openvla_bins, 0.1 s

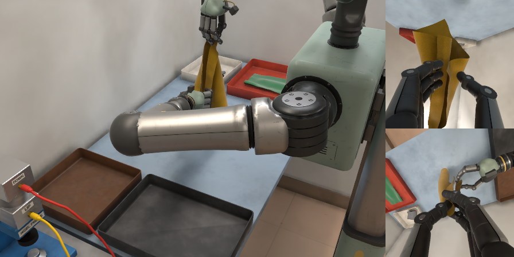R 72 -301 1341, 0 83 56, -71 39 -58, 0, tips 0 -3 145, 23 -5 144, 0 11 150, -23 -1 144. L 25 -117 1428, 30 -25 92, -95 -18 26, 26, tips 0 23 145, 23 -21 146, 0 -21 147, -23 -21 147. Base. Camera 933, 0 -83 -56

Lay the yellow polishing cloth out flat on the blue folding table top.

128 128 128 128 128 128 0 128 128 128 128 128 128 128 128 128 128 128 128 129 127 130 128 128 128 53 128 128 128 128 128 128 128 128 128 128 128 128 128 128 128
